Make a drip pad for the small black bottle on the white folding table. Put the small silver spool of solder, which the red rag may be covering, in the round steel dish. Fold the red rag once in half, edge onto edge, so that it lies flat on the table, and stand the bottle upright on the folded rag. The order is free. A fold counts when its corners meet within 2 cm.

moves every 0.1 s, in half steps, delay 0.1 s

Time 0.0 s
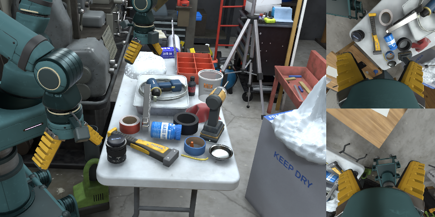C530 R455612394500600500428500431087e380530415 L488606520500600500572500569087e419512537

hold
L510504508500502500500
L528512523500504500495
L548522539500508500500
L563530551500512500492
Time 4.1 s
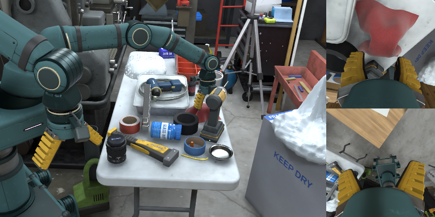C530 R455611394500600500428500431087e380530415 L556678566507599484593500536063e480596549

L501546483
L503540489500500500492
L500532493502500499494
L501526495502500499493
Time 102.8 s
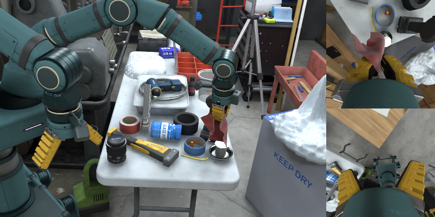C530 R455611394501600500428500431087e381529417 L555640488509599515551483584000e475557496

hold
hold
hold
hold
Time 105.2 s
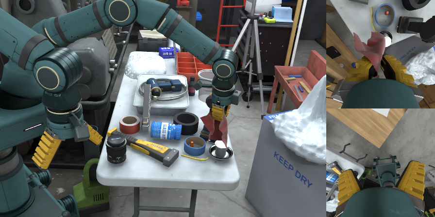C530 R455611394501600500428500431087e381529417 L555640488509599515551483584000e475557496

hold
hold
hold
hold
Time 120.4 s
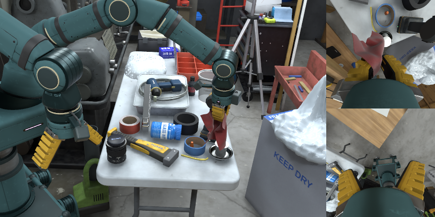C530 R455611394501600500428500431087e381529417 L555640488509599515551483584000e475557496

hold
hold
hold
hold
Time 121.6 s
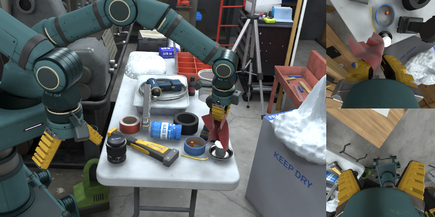C530 R455611394501600500428500431087e381529417 L555640488509599515551483584000e475557496

hold
hold
hold
hold
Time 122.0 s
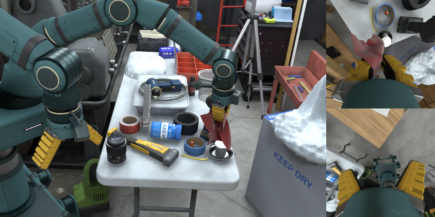C530 R455611394501600500428500431087e381529417 L555640488509599515551483584000e475557496

hold
hold
hold
hold
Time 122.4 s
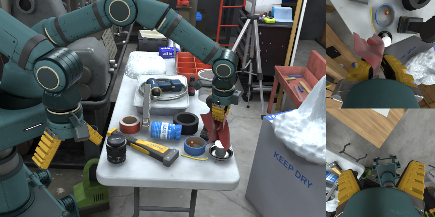C530 R455611394501600500428500431087e381529417 L555640488509599515551483584000e475557496

hold
hold
hold
hold
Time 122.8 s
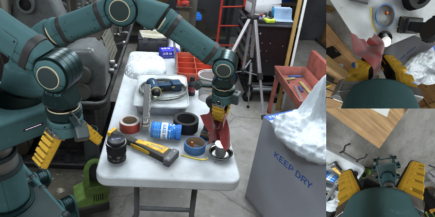C530 R455611394501600500428500431087e381529417 L555640488509599515551483584000e475557496

hold
hold
hold
hold
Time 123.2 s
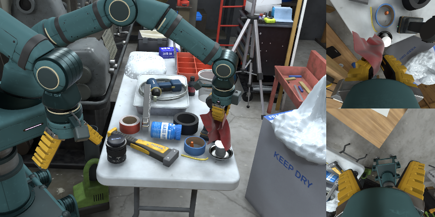C530 R455611394501600500428500431087e381529417 L555640488509599515551483584000e475557496

hold
hold
hold
hold
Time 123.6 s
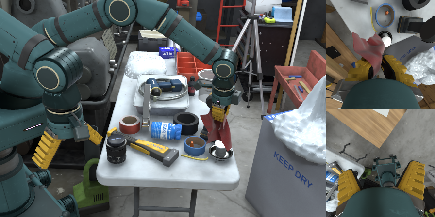C530 R455611394501600500428500431087e381529417 L555640488509599515551483584000e475557496

hold
hold
hold
hold
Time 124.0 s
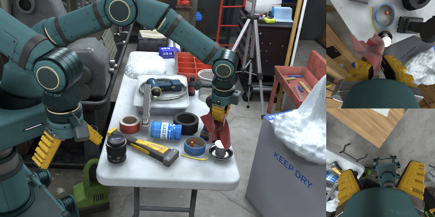C530 R455611394501600500428500431087e381529417 L555640488509599515551483584000e475557496

hold
hold
hold
hold
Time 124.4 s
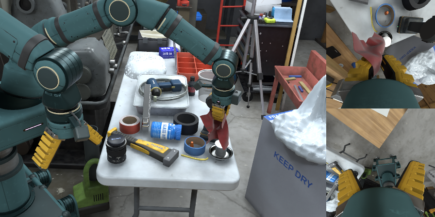C530 R455611394501600500428500431087e381529417 L555640488509599515551483584000e475557496

hold
hold
hold
hold
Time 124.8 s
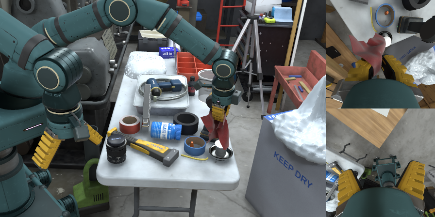C530 R455611394501600500428500431087e381529417 L555640488509599515551483584000e475557496

hold
hold
hold
hold
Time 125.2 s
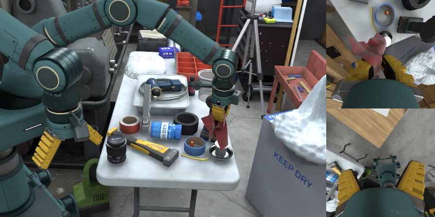C530 R455611394501600500428500431087e381529417 L555640488509599515551483584000e475557496

hold
hold
hold
hold
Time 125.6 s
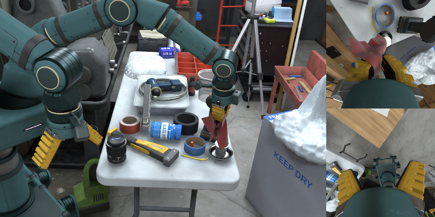C530 R455611394501600500428500431087e381529417 L555640488509599515551483584000e475557496

hold
hold
hold
hold
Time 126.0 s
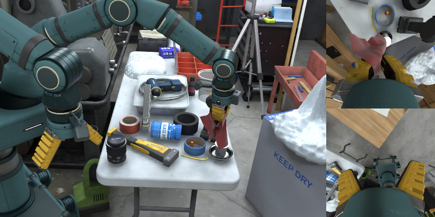C530 R455611394501600500428500431087e381529417 L555640488509599515551483584000e475557496

hold
hold
hold
hold
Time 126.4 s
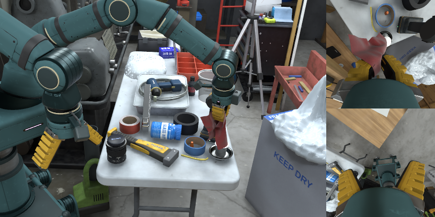C530 R455611394501600500428500431087e381529417 L555640488509599515551483584000e475557496

hold
hold
hold
hold
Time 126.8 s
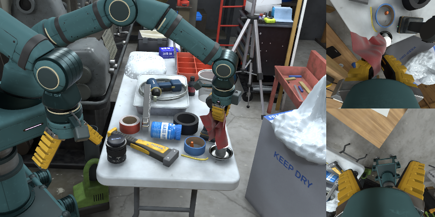C530 R455611394501600500428500431087e381529417 L555640488509599515551483584000e475557496

hold
hold
hold
hold
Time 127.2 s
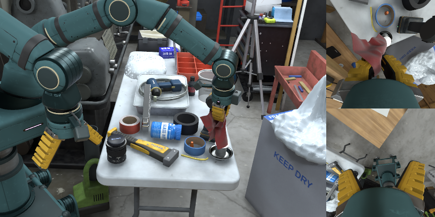C530 R455611394501600500428500431087e381529417 L555640488509599515551483584000e475557496

hold
hold
hold
hold
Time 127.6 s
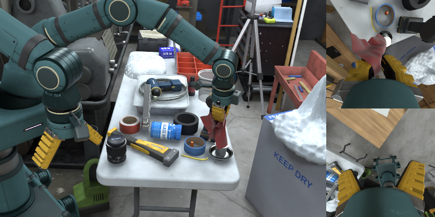C530 R455611394501600500428500431087e381529417 L555640488509599515551483584000e475557496

hold
hold
hold
hold
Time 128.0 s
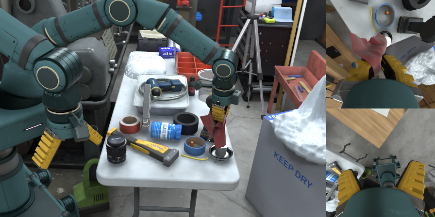C530 R455611394501600500428500431087e381529417 L555640488509599515551483584000e475557496

hold
hold
hold
hold
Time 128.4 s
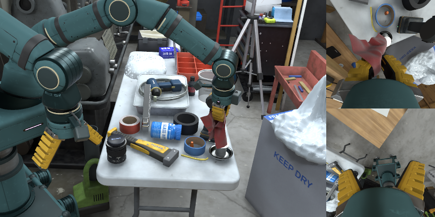C530 R455611394501600500428500431087e381529417 L555640488509599515551483584000e475557496

hold
hold
hold
hold
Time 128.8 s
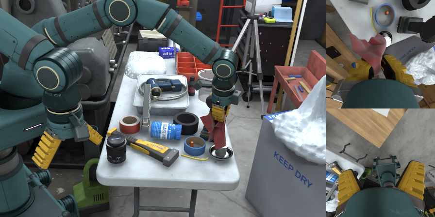C530 R455611394501600500428500431087e381529417 L555640488509599515551483584000e475557496

hold
hold
hold
hold
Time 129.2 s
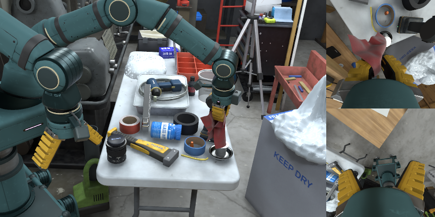C530 R455611394501600500428500431087e381529417 L555640488509599515551483584000e475557496

hold
hold
hold
hold
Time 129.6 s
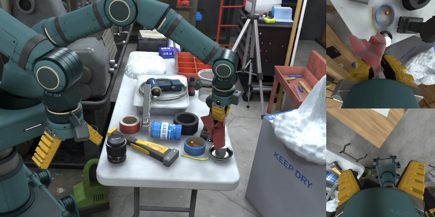C530 R455611394501600500428500431087e381529417 L555640488509599515551483584000e475557496

hold
hold
hold
hold
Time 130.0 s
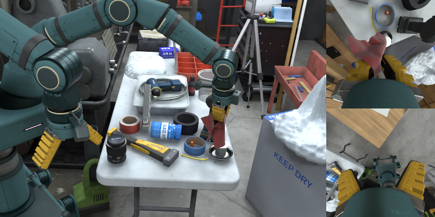C530 R455611394501600500428500431087e381529417 L555640488509599515551483584000e475557496

hold
hold
hold
hold
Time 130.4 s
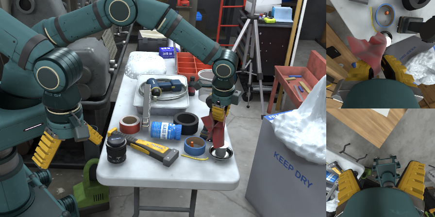C530 R455611394501600500428500431087e381529417 L555640488509599515551483584000e475557496

hold
hold
hold
hold
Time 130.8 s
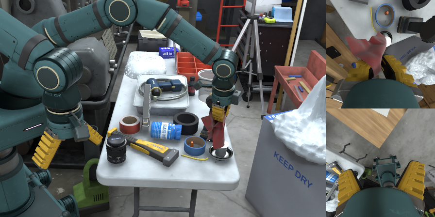C530 R455611394501600500428500431087e381529417 L555640488509599515551483584000e475557496

hold
hold
hold
hold
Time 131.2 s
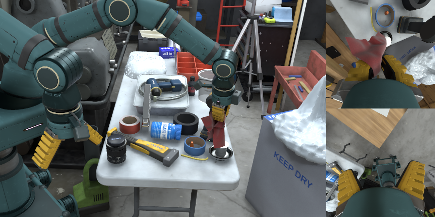C530 R455611394501600500428500431087e381529417 L555640488509599515551483584000e475557496

hold
hold
hold
hold
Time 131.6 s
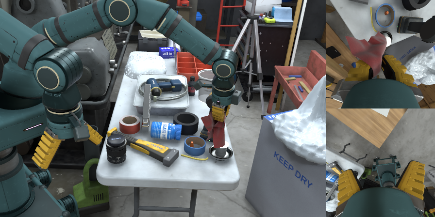C530 R455611394501600500428500431087e381529417 L555640488509599515551483584000e475557496

hold
hold
hold
hold
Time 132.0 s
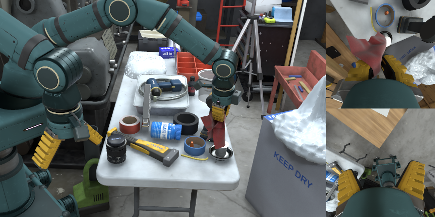C530 R455611394501600500428500431087e381529417 L555640488509599515551483584000e475557496

hold
hold
hold
hold
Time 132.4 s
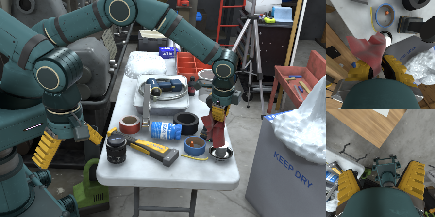C530 R455611394501600500428500431087e381529417 L555640488509599515551483584000e475557496

hold
hold
hold
hold
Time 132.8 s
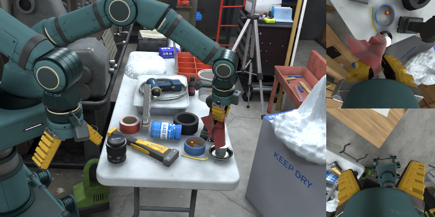C530 R455611394501600500428500431087e381529417 L555640488509599515551483584000e475557496

hold
hold
hold
hold
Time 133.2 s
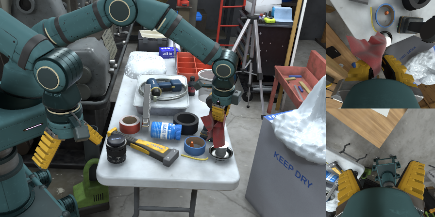C530 R455611394501600500428500431087e381529417 L555640488509599515551483584000e475557496

hold
hold
hold
hold
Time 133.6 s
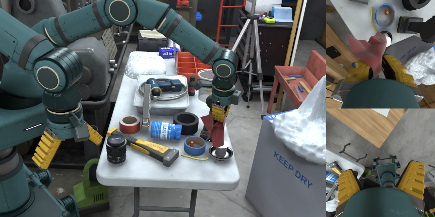C530 R455611394501600500428500431087e381529417 L555640488509599515551483584000e475557496

hold
hold
hold
hold
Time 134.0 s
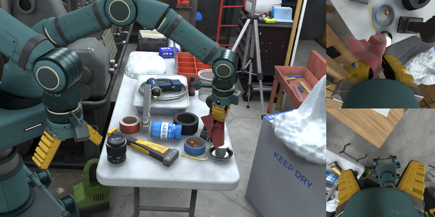C530 R455611394501600500428500431087e381529417 L555640488509599515551483584000e475557496

hold
hold
hold
hold
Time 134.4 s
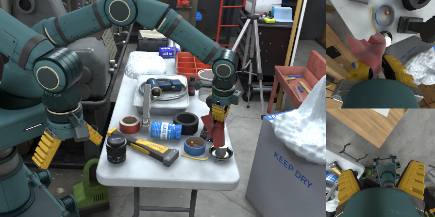C530 R455611394501600500428500431087e381529417 L555640488509599515551483584000e475557496

hold
hold
hold
hold
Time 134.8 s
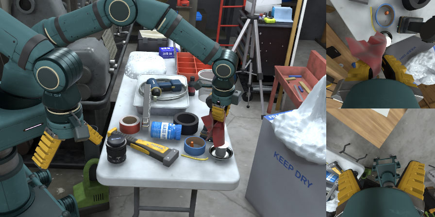C530 R455611394501600500428500431087e381529417 L555640488509599515551483584000e475557496

hold
hold
hold
hold
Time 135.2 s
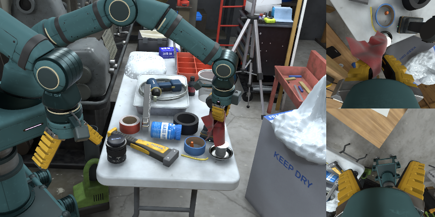C530 R455611394501600500428500431087e381529417 L555640488509599515551483584000e475557496

hold
hold
hold
hold
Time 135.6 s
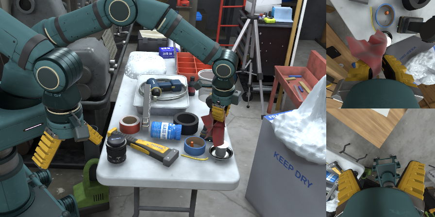C530 R455611394501600500428500431087e381529417 L555640488509599515551483584000e475557496

hold
hold
hold
hold
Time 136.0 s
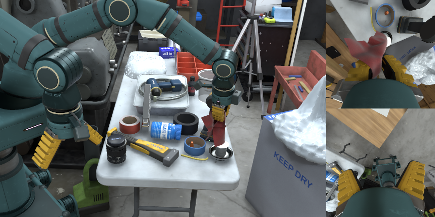C530 R455611394501600500428500431087e381529417 L555640488509599515551483584000e475557496

hold
hold
hold
hold
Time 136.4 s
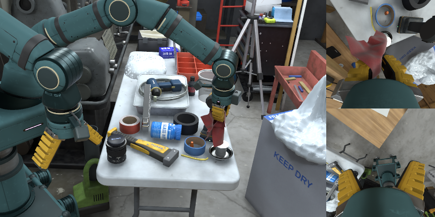C530 R455611394501600500428500431087e381529417 L555640488509599515551483584000e475557496

hold
hold
hold
hold
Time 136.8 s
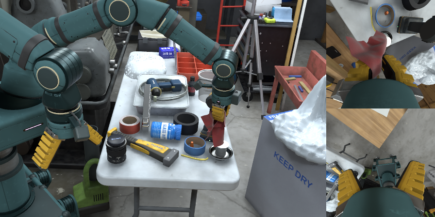C530 R455611394501600500428500431087e381529417 L555640488509599515551483584000e475557496

R506502518497498495500 L487494498501500502500
R513504539490494487492 L475490496
R519504561485490479500 L467486496501500502500
R526506575482488473487 L466486497500500504500
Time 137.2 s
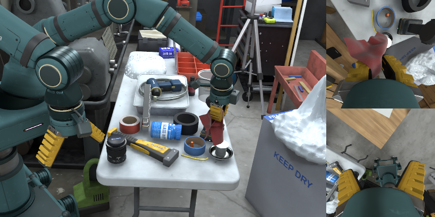C530 R457612400507600495430501428087e379526422 L551639487508599515551483584000e473552496

R527506581481488472500 L465486495
R528508583481488472482 L462486495500498504500
R528506583480488470500 L460484496
R527506581481488472494 L460486496502500503500
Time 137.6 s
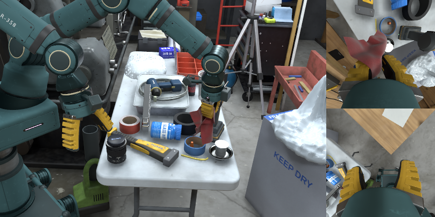C530 R464614418529594482438505422070e379521437 L543636487505599515551484585000e468545497

R528508583481488472500 L460486496
R527508581480488470493 L462486495500500504500
R527508581480488470500 L462484495
R525506578482488473500 L465486495500500504500
